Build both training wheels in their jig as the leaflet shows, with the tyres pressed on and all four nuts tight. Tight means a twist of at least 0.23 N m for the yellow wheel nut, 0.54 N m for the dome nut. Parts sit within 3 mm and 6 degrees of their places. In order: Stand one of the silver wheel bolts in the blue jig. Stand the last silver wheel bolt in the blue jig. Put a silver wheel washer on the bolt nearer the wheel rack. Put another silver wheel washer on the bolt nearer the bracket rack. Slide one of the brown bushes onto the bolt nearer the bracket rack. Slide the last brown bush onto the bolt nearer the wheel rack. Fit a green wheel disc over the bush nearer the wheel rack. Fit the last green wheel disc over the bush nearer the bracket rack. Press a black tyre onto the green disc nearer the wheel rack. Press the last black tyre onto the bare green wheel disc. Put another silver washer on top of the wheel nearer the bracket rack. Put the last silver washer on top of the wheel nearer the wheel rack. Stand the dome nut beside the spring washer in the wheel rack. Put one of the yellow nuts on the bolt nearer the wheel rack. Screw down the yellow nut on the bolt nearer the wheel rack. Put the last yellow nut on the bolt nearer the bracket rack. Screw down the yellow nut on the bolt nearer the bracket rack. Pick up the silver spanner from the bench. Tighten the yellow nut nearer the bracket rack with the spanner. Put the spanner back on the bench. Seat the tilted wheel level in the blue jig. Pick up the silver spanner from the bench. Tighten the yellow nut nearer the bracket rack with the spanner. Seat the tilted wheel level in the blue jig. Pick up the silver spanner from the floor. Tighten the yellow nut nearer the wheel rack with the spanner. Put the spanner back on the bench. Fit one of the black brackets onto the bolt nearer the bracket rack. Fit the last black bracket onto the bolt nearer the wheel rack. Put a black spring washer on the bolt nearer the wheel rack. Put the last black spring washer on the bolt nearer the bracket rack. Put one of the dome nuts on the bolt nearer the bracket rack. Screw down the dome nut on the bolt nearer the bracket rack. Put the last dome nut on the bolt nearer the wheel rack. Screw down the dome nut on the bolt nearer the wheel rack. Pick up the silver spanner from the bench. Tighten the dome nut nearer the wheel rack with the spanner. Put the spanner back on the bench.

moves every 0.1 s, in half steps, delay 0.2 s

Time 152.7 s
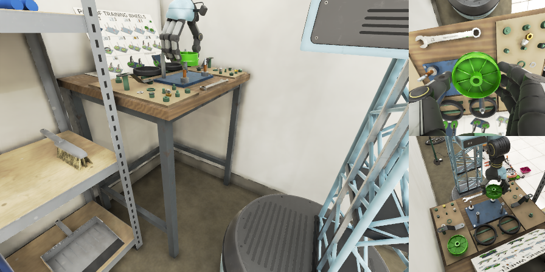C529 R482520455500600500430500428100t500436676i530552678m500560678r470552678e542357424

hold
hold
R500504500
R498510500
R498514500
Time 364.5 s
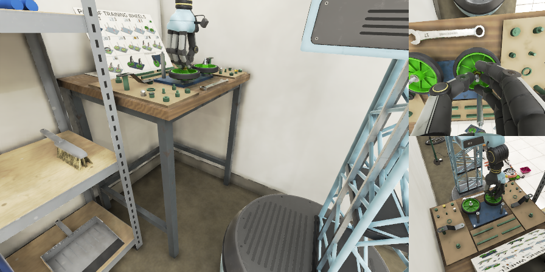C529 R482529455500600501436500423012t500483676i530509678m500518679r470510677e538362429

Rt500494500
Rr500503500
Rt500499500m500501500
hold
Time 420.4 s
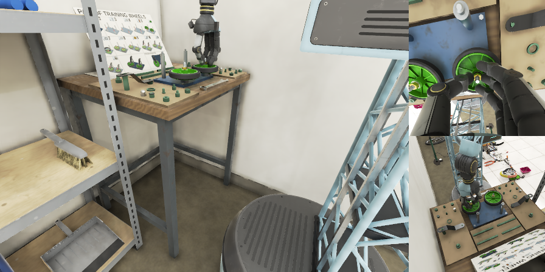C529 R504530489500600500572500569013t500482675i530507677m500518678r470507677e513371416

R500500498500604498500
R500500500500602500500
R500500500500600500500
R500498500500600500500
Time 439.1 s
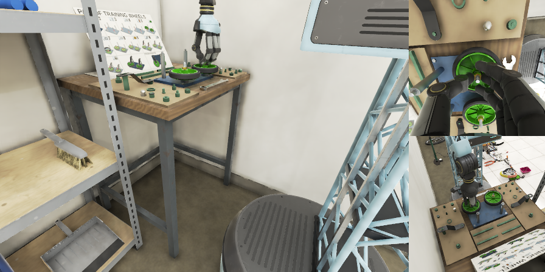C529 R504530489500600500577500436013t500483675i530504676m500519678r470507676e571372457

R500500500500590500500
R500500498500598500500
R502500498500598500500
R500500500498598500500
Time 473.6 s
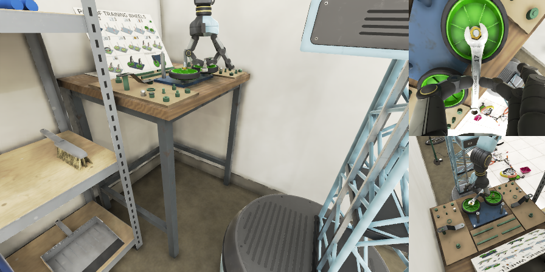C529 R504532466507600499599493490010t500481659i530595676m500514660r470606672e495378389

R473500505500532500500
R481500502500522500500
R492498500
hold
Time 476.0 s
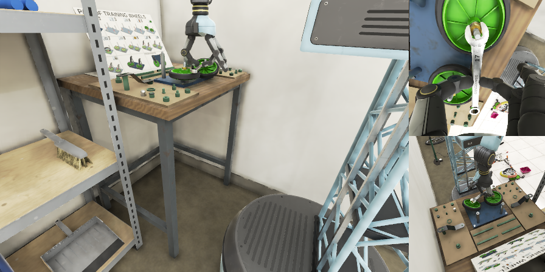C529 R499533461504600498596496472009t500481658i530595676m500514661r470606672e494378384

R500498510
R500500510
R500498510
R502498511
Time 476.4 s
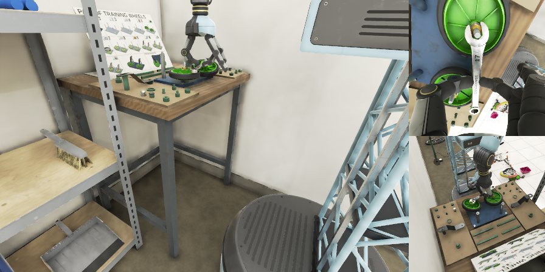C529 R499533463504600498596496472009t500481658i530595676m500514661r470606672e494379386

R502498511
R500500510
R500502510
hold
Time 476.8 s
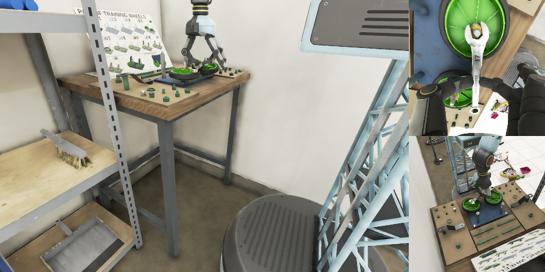C529 R499532465504600498596496472009t500481658i530595676m500514661r470606672e493379387

hold
hold
R500496502
R499494504
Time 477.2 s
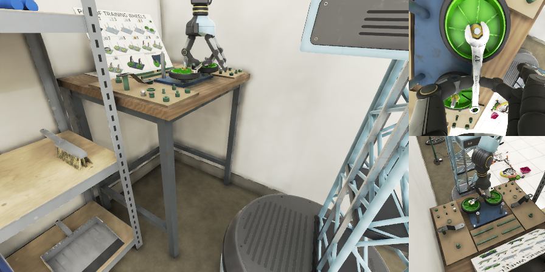C529 R499533466504600498596496472009t500481658i530595676m500514661r470606672e493380388

R499492504
R500492502
R500492500
R500492500
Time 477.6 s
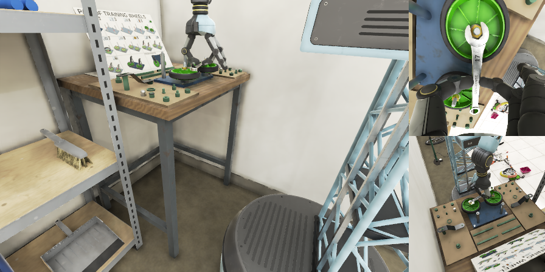C529 R499531466504600498596496472009t500481658i530595676m500514661r470606672e494379387

R500492500
R500490500m500487492
R500490500
R500492500
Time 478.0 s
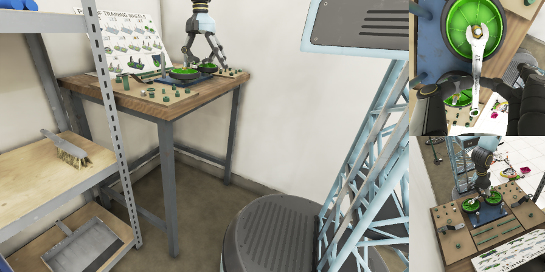C529 R499530466504600498596496472009t500482657i530595676m500515662r470606672e494378387

R500494500
R500494500t500508497m500484491
R500494500
hold
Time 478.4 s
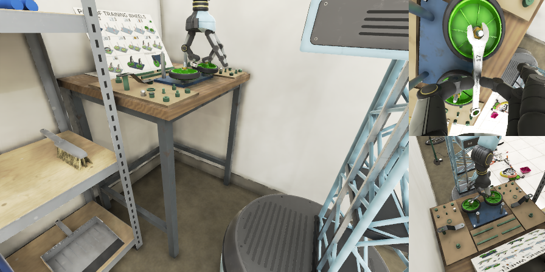C529 R499529466504600498596496472008t500483656i530595676m500515662r470606672e495378386

hold
hold
R500488500499500494500t500506497m500485490
R498478500498500489500t500505498m500486491
R496470499496500487500
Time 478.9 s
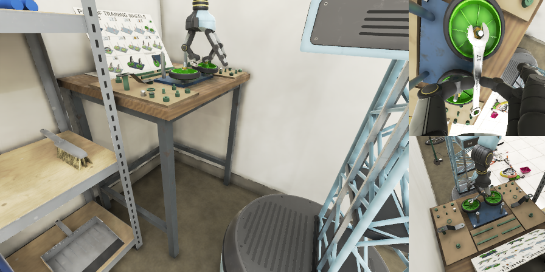C529 R499528466504600498596496472008t500484657i530595676m500515663r470606672e495378385

R500474498496502487500t500504498m500487492
R518484493498510489500
R536498483497520493500
R547504477499526496500
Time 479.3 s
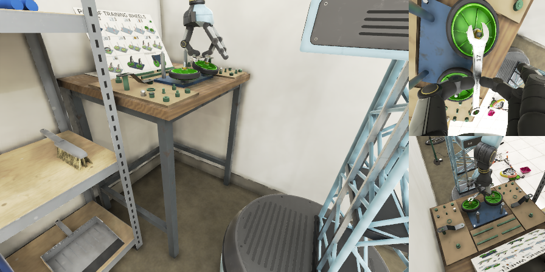C529 R499523466513599496595487471008t500484657i530595676m500515663r470606672e492380380

R549506477498526498500t500504499
R548506475498526498500
R546508477498526498500
R532524484498516498500
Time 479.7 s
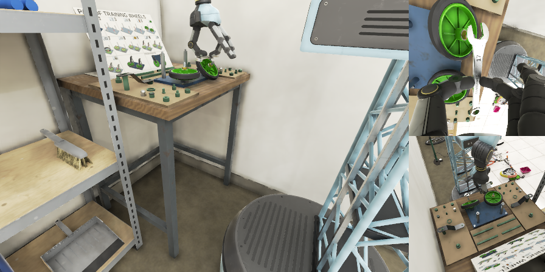C529 R509524462514599493588484455008t500483657i530595676m500515663r470606672e493379380

R516542491498506498500e478528516
R507552497
R506552499
R504552499
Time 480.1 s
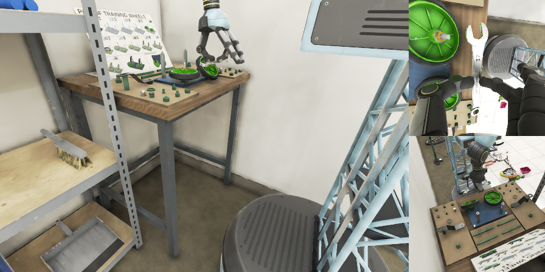C529 R514530459515598490583482447008t500483658i530595676m500514663r470606672e489383383

R502552500
R500554500
R500550500
R500532500
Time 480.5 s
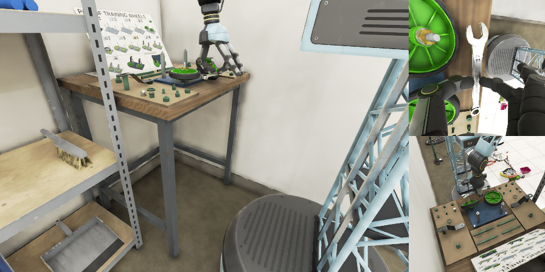C529 R515541459515598490583482447008t500483658i530595676m500514663r470606672e486390389

R500510500
Rt500504499m500487491
hold
hold
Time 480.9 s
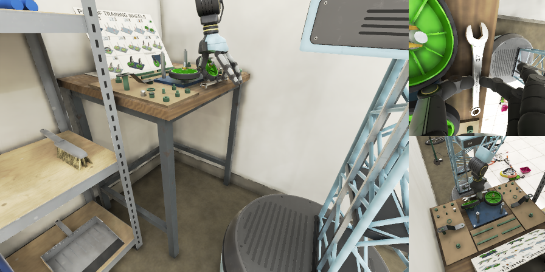C529 R515547459515598490583482447008t500483658i530595676m500514663r470606672e485392391

hold
hold
hold
hold
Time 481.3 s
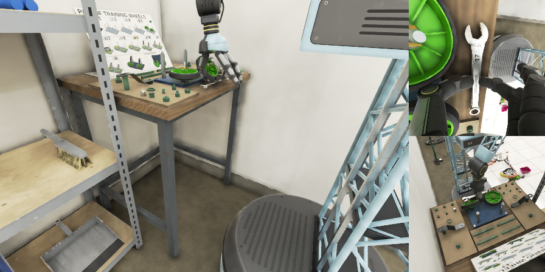C529 R515547459515598490583482447009t500481660i530595676m500513661r470606672e485392391

hold
R500502500503500505500t500505496m500491495r500502498
R500506498505500507500t500504496i500505498m500494496r500505497
R502506498505500507500i500509496r500507495
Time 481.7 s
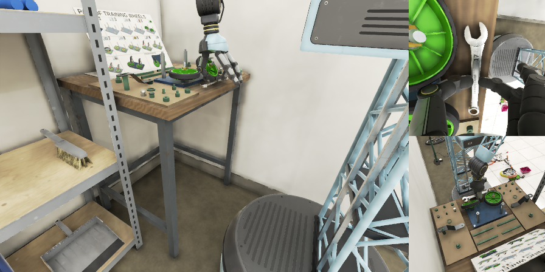C529 R515547459515598491583483447008t500481660i530595676m500513660r470606672e485392391

R502506498505500507500i500510495r500509493
R502508498506500509500t500505497i500508495m500494497r500508494
R502508498506500509500
Ri500504498r500507495
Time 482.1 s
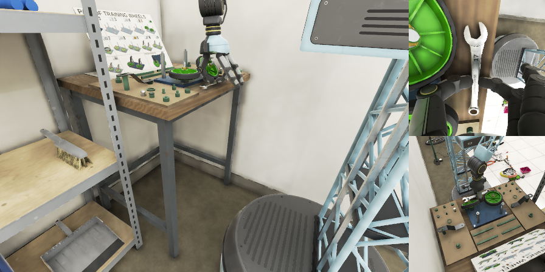C529 R515548458509599494584489447009t500480659i530603672m500512660r470608670e488388394

hold
hold
Rt500506497i500497502m500492496r500502498
Rr500499500
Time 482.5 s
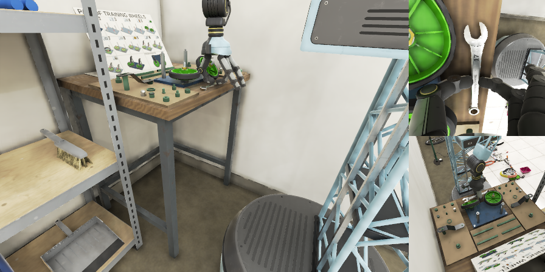C529 R515549458506600496584493446009t500480659i530609669m500513660r470613667e489387396

Rt500503498i500499501m500496498
Rt500499500i500502499m500499500r500503498
Rm500501500
Rt500499500
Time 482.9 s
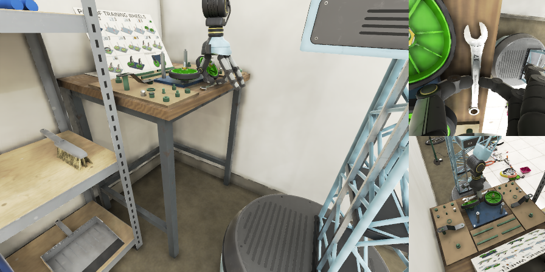C529 R515549458506600496584493446009t500480659i530607670m500513660r470607671e489387396

Rt500498500m500502500
Rm500502500
Rt500495500i500505497m500507500r500504497
Rt500493499i500510492m500509499r500507494
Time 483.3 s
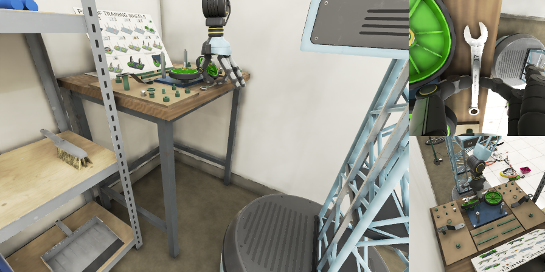C529 R515549458506600496584493446012t500479659i530608670m500514660r470613667e489387396

Rt500495499i500510492m500509500
Rt500498499i500505496r500505496
Ri500505496r500505496
Rm500501500
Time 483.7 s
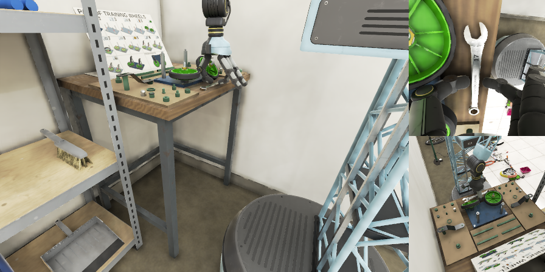C529 R515549458506600496584493446027t500473658i530614666m500523660r470616664e489387396

Ri500505496r500505495
Ri500505496r500504496
Ri500505496r500504496
R502500500i500505495
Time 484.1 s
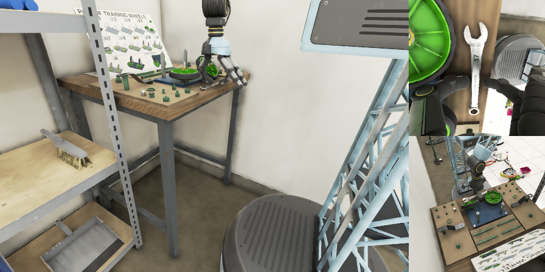C529 R515549458506600496584493446027t500474658i530619662m500524660r470620661e489387396

R504492499502500502500i500504496
R507478497503500505500i500504496e516474493
R507466495505500507500
R507462493504500509500
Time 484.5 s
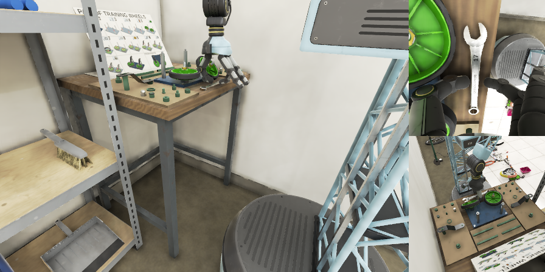C529 R516547458505600497584495446027t500474658i530620661m500524660r470620661e491385396

R507454495505500507500
R506438501
R502424502
R502420502i500505496e529460447
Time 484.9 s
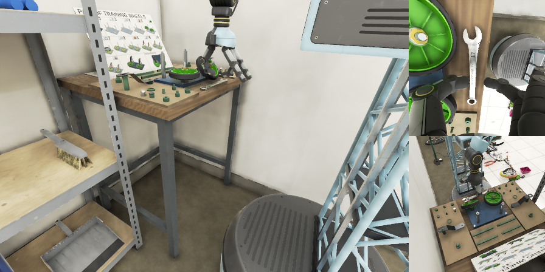C529 R517538458500600500584500446027t500474658i530621660m500524660r470620661e498375392

R500426510t500496500m500503500
R494434521t500493500m500507500
R489438533t500497500i500501499m500503500
R489438536t500495500m500504500
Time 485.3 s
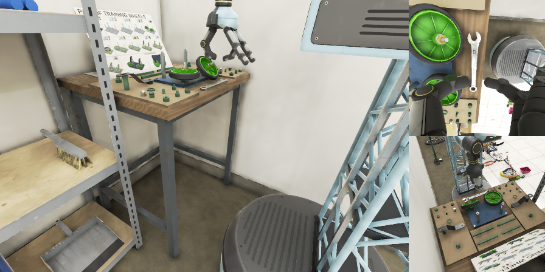C529 R517522459500600500584501446032t500471658i530625657m500527660r470620661e504367383

R490450529t500494501m500506500
Rt500490505m500509505
R499496504t500491509m500510509
Rt500493507
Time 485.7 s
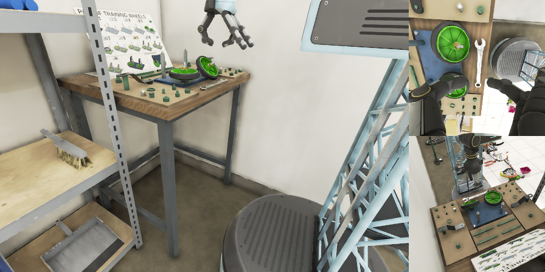C529 R515513465500600500584500446045t500465659i530625657m500534661r470620661e507365381

hold
R500500500t500497503
Rt500499501
Rt500499500r500503497
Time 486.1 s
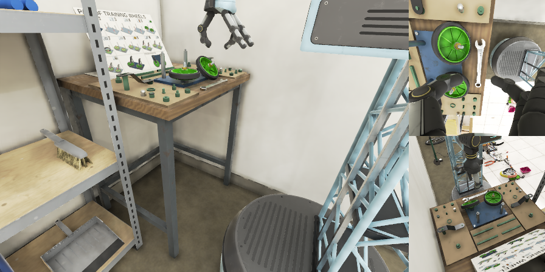C529 R515513465500600500584500446060t500458667i530625657m500541669r470620661e506365381

Rt500493503i500495504m500507504r500499500
Rt500476510i500484512m500523510r500491507
Rt500465510i500473517m500536510r500480512
Rt500458505i500472517m500535506r500476513
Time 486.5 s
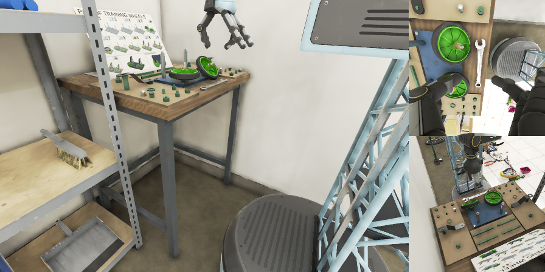C529 R515513465500600500584500446076t500450672i530620661m500549674r470615665e506365381

Rt500471500i500479511m500528500
Rt500483498r500490504
Rt500493497m500508498
hold
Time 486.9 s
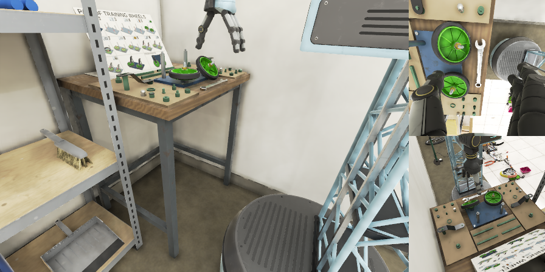C529 R515513465500600500584500446152t500410677i530592677m500588679r470592678e506365381

R500500502500498498500t500499499
R496500509504490493500t500499500
R493500517505478485500i500499500m500499500r500499500
R490500520508472479500
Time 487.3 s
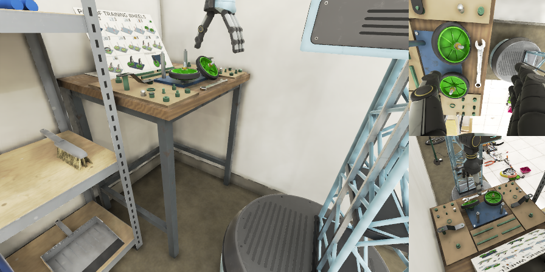C529 R515513466502600501586499449152t500407676i530591678m500591678r470591678e505366380

R492500521510472480500t500501500
R492500521512472480500
R494500521512472480500t500501500r500499500
R491500523514472482500
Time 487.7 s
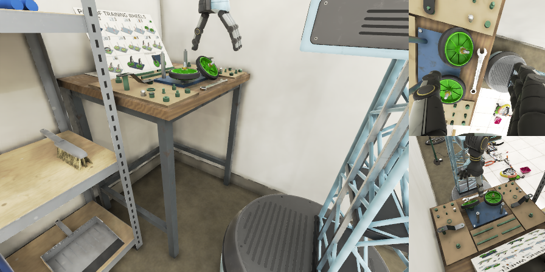C529 R514513470515598509593489466152t500408676i530589678m500589678r470590678e499371375

R492502521516474483500
R494502521518474483500
R494502519518474483500t500501500i500499500m500499500
R494500519517474485500t500503502i500498501m500498501r500499501
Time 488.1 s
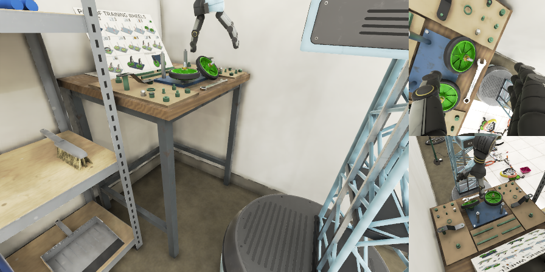C529 R512513475524594522596480483152t500408676i530590678m500590678r470589678e493377368

R496500522519476487500t500501500i500499500m500499500r500499500
R494500521519476487500r500499500
R494502519518474489500
R498508512516470493500t500501500i500499500m500499500
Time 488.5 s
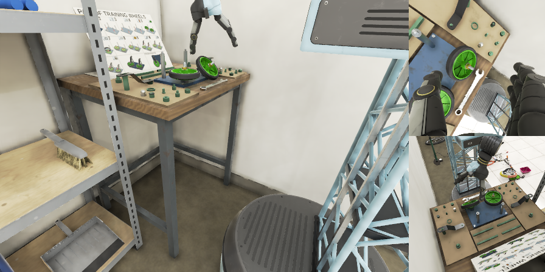C529 R511513480527588538596472497152t500410677i530588678m500588678r470587679e490382361

R503512505511468498500t500500499i500499500m500500499
R504514501508466502500i500500499m500500499
R504514501507464504500i500500499m500500499
R504514501507464504500m500500501
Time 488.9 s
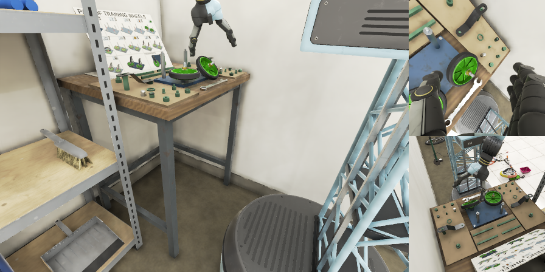C529 R511515482520584551594468516152t500411676i530587678m500587678r470588678e494377363

R506514501505464503500
R506512501505464503500i500500501m500500501
R504512501505464503500t500501501m500499500r500499500e570452590
R504512501505464505500e561466584
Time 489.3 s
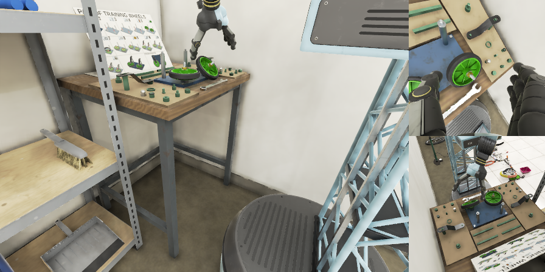C529 R511518482505582558587468538152t500410676i530587678m500588679r470588678e506365379

R502514500503462505500t500501500
R504514501503462507500
R505514503503464507500i500499500
R506516501503464507500
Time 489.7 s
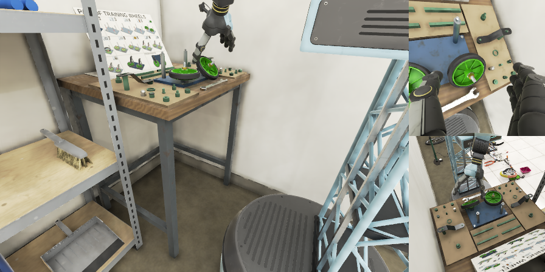C529 R511520483488579560575468558152t500411676i530587678m500587678r470586678e517359395

R504516503503464507500
R505516503503464507500
R505514505503464507500t500501500i500501500e527512569
R505516503501464506500i500500499m500499500
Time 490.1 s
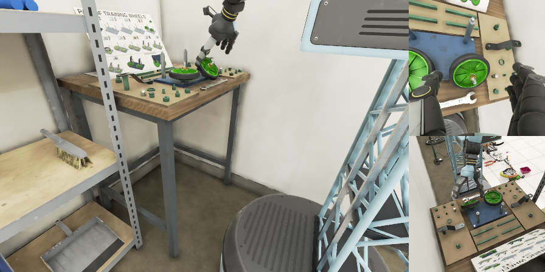C529 R511523483470577557559468574152t500411676i530586678m500587678r470587678e524360410

R505516503501464506500
R507516504501462506500
R507516504501462506500r500499500
R507516506500464508500
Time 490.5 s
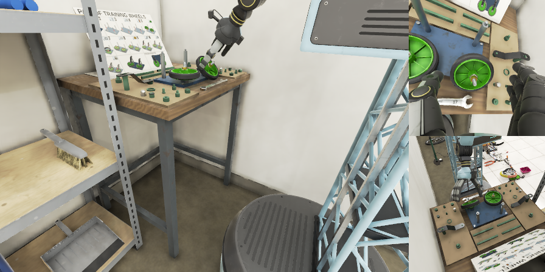C529 R511526484454574548540469586150t500412676i530586678m500586678r470587678e529363423

R505516507498466508500
R505512505499478504500
hold
hold
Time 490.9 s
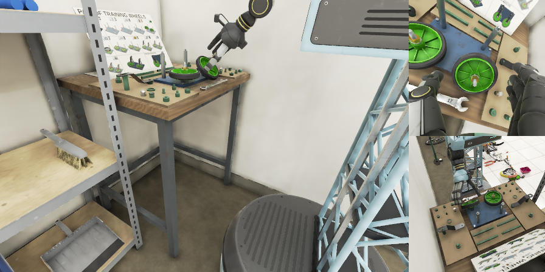C529 R512529484441572537521470593150t500412676i530586678m500586678r470585678e534367434

hold
hold
R500500500
R500502500t500501500i500498501m500499500r500499500
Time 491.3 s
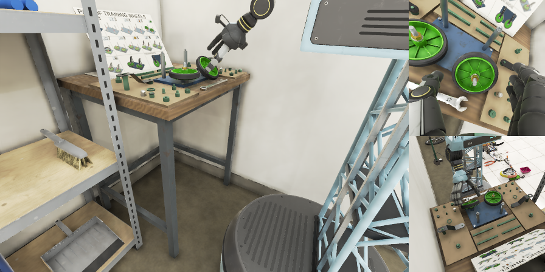C529 R512529484441572537521470593150t500413676i530586678m500586678r470585678e534367434

R495510503t500503501i500497501e486512507
R493520505t500506502i500496502m500498501r500498501
R489526506t500502500i500498500m500498500r500498500
R490528508t500502501i500499500m500499500r500499500
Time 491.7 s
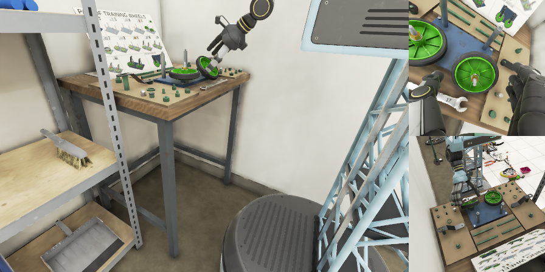C529 R511531485441572537521470593147t500415676i530584679m500585678r470584679e532369436

R490526508t500498499i500501499m500500499r500501499
R490524508t500500499i500499499m500498499r500499499
R493516505t500503500i500498500m500498500r500499500
Rt500500499i500499500m500499500
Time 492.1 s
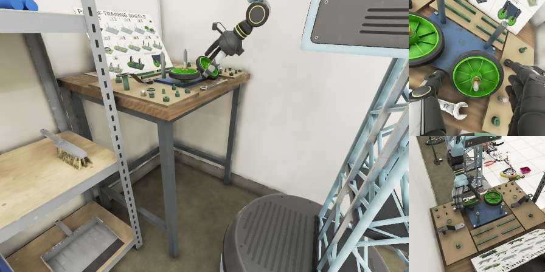C529 R509536486441572537521470593144t500415676i530583678m500583678r470583678e528375439

Rt500500499r500499500
Ri500498500m500498500
Rt500504500i500495500m500495500r500495500
Rt500507500i500491500m500491500r500493500
Rt500510500i500490500m500490500r500490500
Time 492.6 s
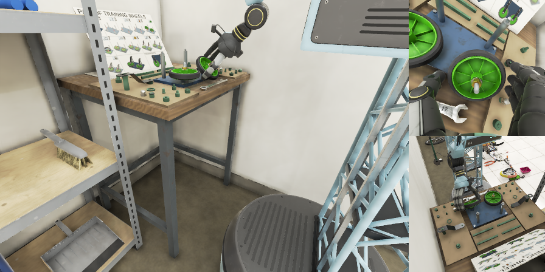C529 R509537487441572537521470593139t500417676i530579678m500580678r470580678e528375440

Rt500510500i500489500m500489500r500490500
Rt500508500i500495500m500495500r500491500
Rt500498501i500496500m500501500r500496500
Rt500497500i500501500m500499500r500501500
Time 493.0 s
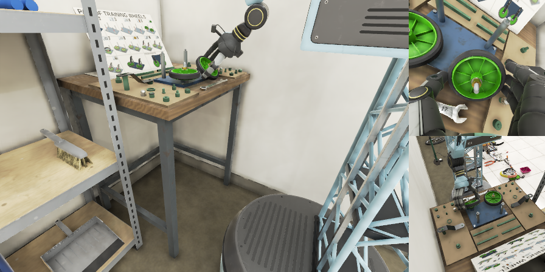C529 R509537487441572537521470593122t500426676i530568678m500571678r470569678e528375440

Rt500502501i500497500m500495501r500499500
Rt500510502i500495501m500492501r500496501
Rt500514502i500493500m500491501r500494500
Ri500494501m500491501
